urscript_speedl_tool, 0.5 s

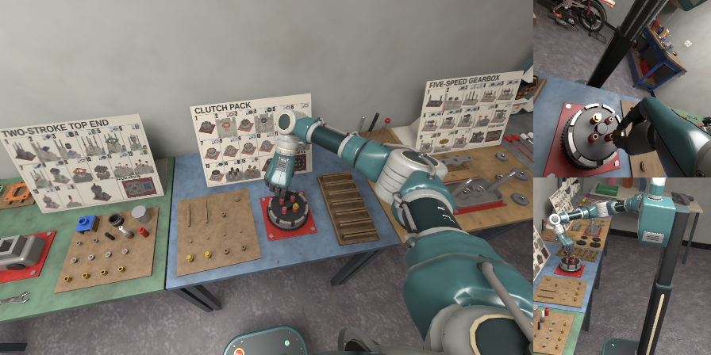R 50 608 393, -1 100 -2, -31 -2 -95, 1, tips 15 35 125, 16 57 127, 7 44 65, -10 42 58, -21 41 53. Base. Head -11 53. Camera 1528, 0 80 60, 100 0 0

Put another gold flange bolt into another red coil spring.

speedl(in_tool([-0.001, 0.000, 0.023, -0.04, -0.01, 0.00]), a=5)
rq_move(255)
set_thumb([0.000, 0.000, 0.000])
set_index([0.000, 0.000, 0.000])
set_middle([0.000, 0.000, 0.000])
set_ring([0.000, 0.000, 0.000])
set_little([0.000, 0.000, 0.000])
set_base([0.000, 0.000, 0.000])
set_head([0.00, 0.00])
